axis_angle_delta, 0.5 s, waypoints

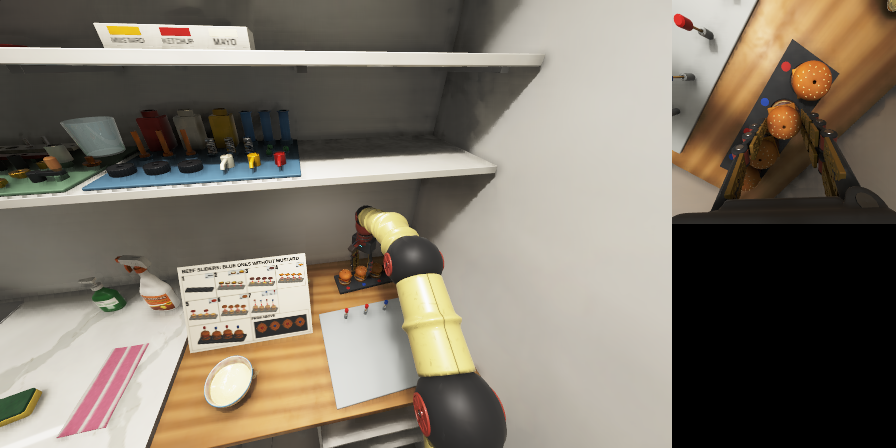R 774 46 70, -1 0 -100, 66 75 -1, 55. Base. Camera 70 189 807, 82 -3 -57, -4 -100 0

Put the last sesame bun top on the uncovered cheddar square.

position: 0.0 0.1 -0.8; rotation: 0.03 -1.00 0.09 0.2; gripper: 6.6
base: 0.0 0.0 0.0
